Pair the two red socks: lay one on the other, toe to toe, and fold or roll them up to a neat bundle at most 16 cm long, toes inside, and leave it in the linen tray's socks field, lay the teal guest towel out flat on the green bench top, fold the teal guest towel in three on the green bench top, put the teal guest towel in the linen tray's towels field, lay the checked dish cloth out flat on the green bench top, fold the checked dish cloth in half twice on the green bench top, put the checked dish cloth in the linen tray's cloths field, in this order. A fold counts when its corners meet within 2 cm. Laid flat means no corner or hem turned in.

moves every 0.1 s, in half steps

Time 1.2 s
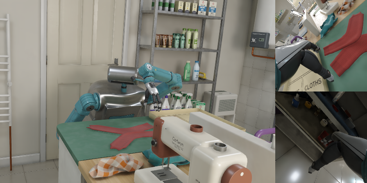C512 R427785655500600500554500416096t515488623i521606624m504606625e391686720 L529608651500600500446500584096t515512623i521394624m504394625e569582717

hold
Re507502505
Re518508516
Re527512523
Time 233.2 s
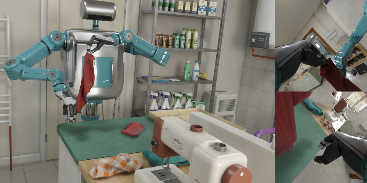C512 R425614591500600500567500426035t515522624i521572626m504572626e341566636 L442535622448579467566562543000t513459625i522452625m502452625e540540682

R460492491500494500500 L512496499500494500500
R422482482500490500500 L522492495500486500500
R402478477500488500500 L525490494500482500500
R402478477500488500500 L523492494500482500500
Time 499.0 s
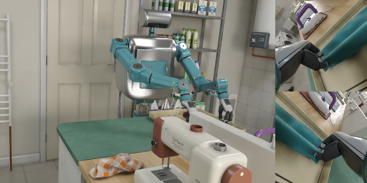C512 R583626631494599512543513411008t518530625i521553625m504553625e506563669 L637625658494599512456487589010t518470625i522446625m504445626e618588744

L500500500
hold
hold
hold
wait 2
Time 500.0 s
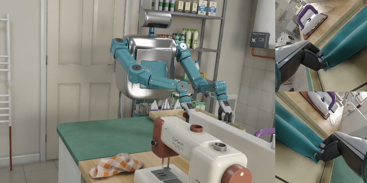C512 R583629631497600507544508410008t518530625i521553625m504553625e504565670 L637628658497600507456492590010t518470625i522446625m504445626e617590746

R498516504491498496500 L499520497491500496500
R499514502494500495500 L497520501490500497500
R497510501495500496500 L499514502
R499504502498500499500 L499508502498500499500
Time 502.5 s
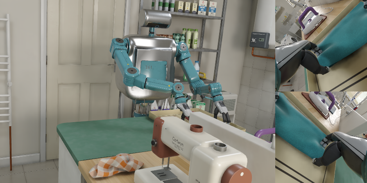C512 R580631637499600502544502410060t515513624i521588623m504588624e497570669 L634631663499600502456498590059t515487624i521413624m504412624e616595755

Ri500496501m500496501 Li500508501m500507501
Ri500495501m500494501 Li500506501m500507501
Ri500495501m500494500 Li500504501m500506501
Ri500495501m500495500 Lm500504500
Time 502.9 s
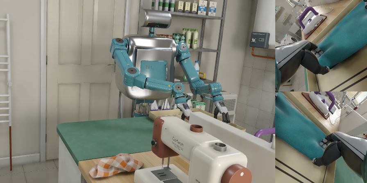C512 R580631637499600502544502410055t515513624i521584625m504583625e498570669 L634631663499600502456498590052t515487624i521420626m504419625e616595755

Ri500496501m500496500 Li500502500m500503500
Ri500497501m500497500
Rm500499500
R500500500t500504500i500497500m500499500 L500500500i500499500
R502486501498500499500t500509499i500495499m500497499 L500486500
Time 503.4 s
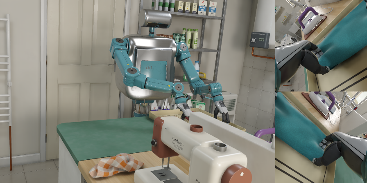C512 R580631637499600502544502410051t515514624i521580626m504580625e498570669 L634631663499600502456498590050t515486624i521422626m504421625e616595755

R502470501t500507500i500496499m500498500 L500470500498500499500
R502464501498500499500t500497500i500502500m500501500 L499464502i500499500m500499500
R502466501496500498500 L498466504496500498500
R495472506491500496500 L495470506491500496500
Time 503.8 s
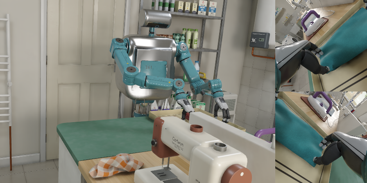C512 R580625637500600500544500410048t515516624i521579625m504579625e496568667 L634624663499600500456500590051t515486624i521420626m504421625e617594755

R487476514484500492500 L489474513486500491500m500499500
R479480525480500491500 L483476521483500490500
R473482534478500490500e459510494 L476478526482500491500
R463482540478500490500 L467478537482500491500
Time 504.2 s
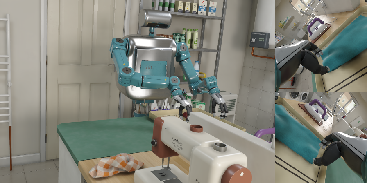C512 R577620641507599486544484411051t515514624i521580626m504580625e489570666 L631619667506599488457513589051t515486624i521420626m504420625e616598763

R453484546480500491500 L459478545482500491500
R446486556480500491500 L450482554482500491500
R443488564480500491500e454520504 L446486558482500491500
R439492566480500491500 L441488563482500491500
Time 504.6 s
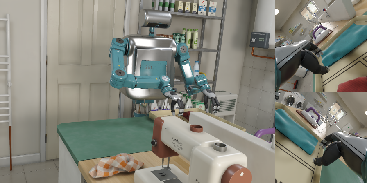C512 R566616653515595471542468415051t515514624i521580626m504580625e478574667 L621614677512596474458529586051t515486624i521420626m504420625e610602779

R439496566480502491500 L441490563484500492500
R459500545487502494500 L458494542489500495500
R485502517
L500502500
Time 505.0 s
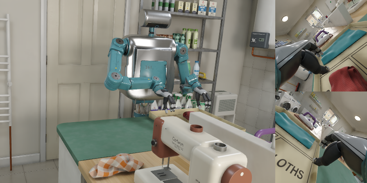C512 R558615662519590462539457419051t515514624i521580626m504580625e472578669 L613613686516593466459538583051t515486624i521420626m504420625e603604791

hold
hold
hold
B500498500
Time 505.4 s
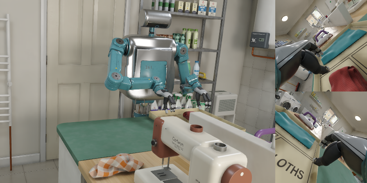C512 R558615662519591462540458418051t515514624i521580626m504580625e472578669 L613613686516593466459537583051t515486624i521420626m504420625e603604791

B500492500
B500484500
B500475500
R496500498 B500466501
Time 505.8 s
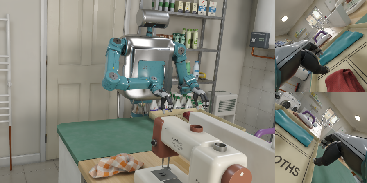C512 R552615659518591462540458418051t515514624i521580626m504580625e467578666 L607613684516593466459537583051t515486624i521420626m504420625e598604788

B500458501
B500451501
B500446500
B500441500
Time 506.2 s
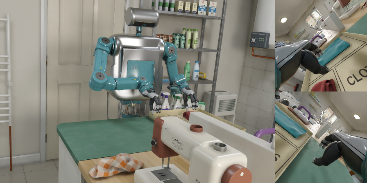C512 R533615650518591462540458419051t515514624i521580626m504580625e448578657 L588613675516593466459537583051t515486624i521420626m504420625e578604779

B500437501
B500434501
B500433501
B500432501
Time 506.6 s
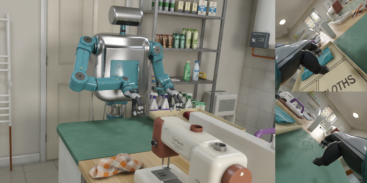C512 R507615638519591462540458419051t515514624i521580626m504580625e421578645 L562613663516593466459537583051t515486624i521420626m504420625e552604767

B500433501
B500435501
B500439501
B500443501
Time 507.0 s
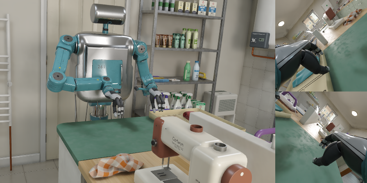C512 R481615626519591462540458419051t515514624i521580626m504580625e395578633 L536613651516593466458537583051t515486624i521420626m504420625e525604755

B500448500
B500455500
B500462501
B500470501
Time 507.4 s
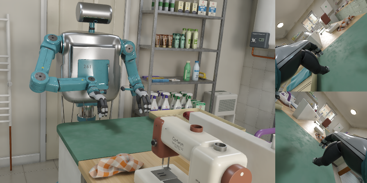C512 R462615617519591462540458419051t515514624i521580626m504580625e377578624 L517613642516593466458537583051t515486624i521420626m504420625e507604746

B500478500
B500487500
B500495500
hold
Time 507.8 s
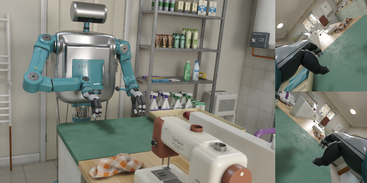C512 R456615614519591463541458419051t515514624i521580626m504580625e371578621 L511613639516593466458537583051t515486624i521420626m504420625e500604743

hold
hold
hold
R504476469502500501500t500504500i500496500m500497500 L506478474500502500500t500497500i500504500m500503500
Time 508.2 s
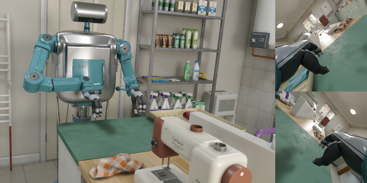C512 R456615614519591462541458419051t515514624i521580626m504580625e371578621 L511613639516593466458537583051t515486624i521420626m504420625e501604744

R510454438504500502500t500505500i500491500m500492500 L515456447502504501500t500491500i500505500m500509500
R512446426505500503500t500505500i500495500m500490500 L516450432504504502500t500495500i500505500m500507500
R511448427505500503500t500504500i500494500m500496500e494452471 L510456429504504502500t500496500i500506500m500505500
R512450430505500503500t500504500i500496500m500496500 L508460433503506499500t500497500i500506500m500504500
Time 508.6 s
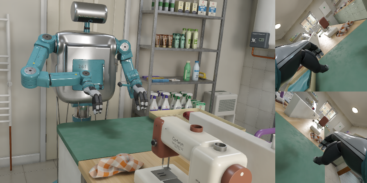C512 R458605600517592466541462417039t515518624i521574626m504571625e369570615 L514604626515594468460535585039t515480624i521426626m504427625e505603726

R516454432505500503500 L508466433503506499500t500497500m500503500
R516462432505500503500t500504500 L508470433502504501500t500499500i500501500m500501500
R515466434t500501500i500498500m500501500 L508472433502504501500t500496499i500504499m500502499
R514472435504498502500t500506499i500495499m500499500e504468487 L508474435502506501500t500499500i500500499m500501500
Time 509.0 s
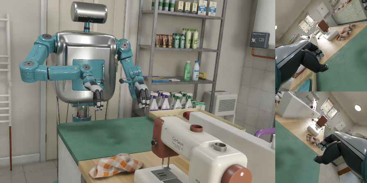C512 R461596586515594469542465416032t515522624i521570626m504570625e370562612 L515597612513594469463533587033t515478624i521430625m504430625e508598709

R514478435505494503500t500501500i500499500m500500501 L506476434504506502500t500497500i500502500
R514480435505492503500t500505499i500497499m500498500 L506476434504506502500t500494499i500504499m500502500e515460438
R515480434504492502500t500499500i500503500m499500500 L503476435504506502500t500499500i500499500m500499500e528452443
R515480434504494502500t500499501 L504478437504506502500t500501500i500498500m500499500e528448447
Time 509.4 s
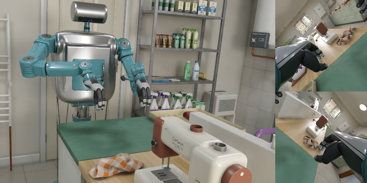C512 R464592572515595473547470417027t515526624i521567625m504569625e372556609 L516592598511595472467530589025t515473624i521434624m504431625e511590695

R512484435505494503500m500501500 L502482436505506503500e524446447
R511488436505492503500 L498486437505506503500e517446451
R511494441504494500500 L496492440504506502500e515448456
R507496463503496499500 L498496463
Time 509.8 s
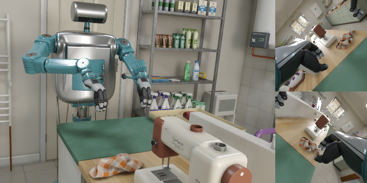C512 R467590558514597478551474418031t515523625i521570625m504570625e376551608 L516589584509597476471526592030t515476624i521431625m504430625e515578684

R502498487500498500500
hold
hold
hold
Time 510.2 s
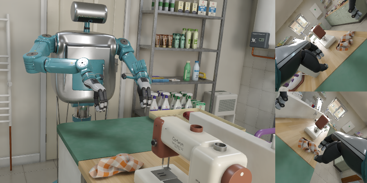C512 R467589556514597478552474419031t515523625i521570625m504570625e377551608 L516589583508597475471526592030t515476624i521431625m504430625e515577683

hold
R502502501 L502500501
L502502501
hold
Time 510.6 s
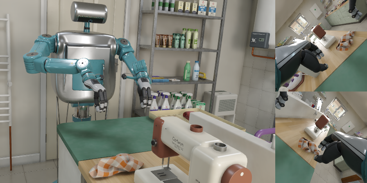C512 R467589556514597478552474419031t515523625i521570625m504570625e377551608 L516589583508597475471526592030t515476624i521431625m504430625e515577684

hold
hold
R500504500e499512502 L500508500
R500516500e502542505 L498524499502500501500e493522496
R500534500e505574507 L499538497e489544495
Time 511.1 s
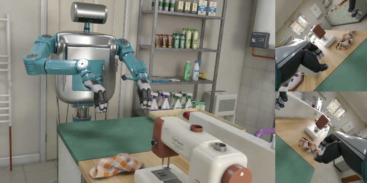C512 R467591557514597478552474419031t515523625i521570625m504570625e377555609 L516591583508597476471526592030t515476624i521431625m504430625e514579684

R498548499e507590508 L501548498e489558495
R500558500e509592509 L501556498e488564497
R500556500500500500500e511586510 L500556500e490560497
R500546500e510574507 L500546500e495554497
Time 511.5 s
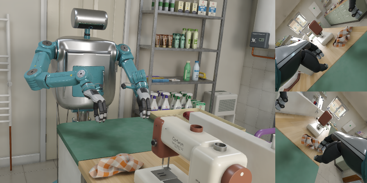C512 R467603556514597479552474418031t515523625i521570625m504570625e379574611 L516603583508597476471525592030t515476624i521431625m504430625e512592683

R500538500e508564502 L498538499e496550494
R500540500e510566503 L500538500e496552494
R500540500e512568503 L500540500e496552494
R502536501e513568506 L500536500e495552493
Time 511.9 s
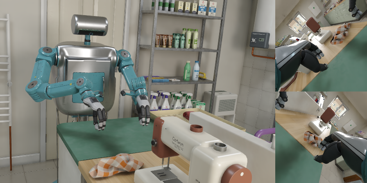C512 R467611556514597479552474418031t515523625i521570625m504570625e380589612 L516612583508597476471525592030t515476624i521431625m504430625e511603682

R500526500e515564505 L499526502e494548490
Re514548507
R500500500
L500496500
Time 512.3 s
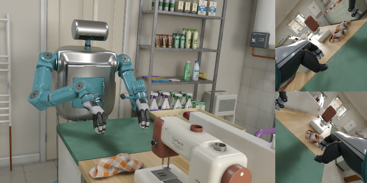C512 R467614556514597479552474418031t515523625i521570625m504570625e383599613 L516615583508597476471525592030t515476624i521431625m504430625e511610680

hold
hold
R500502500
R497500501
